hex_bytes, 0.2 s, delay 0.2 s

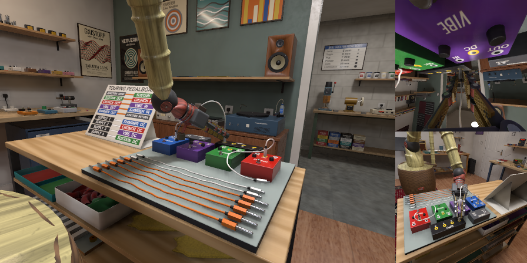R 105 163 766, 75 46 48, -54 0 84, 17. Camera 253, 1 20 98, 100 -4 0

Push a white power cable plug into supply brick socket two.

7CE8096EE800800800DFC
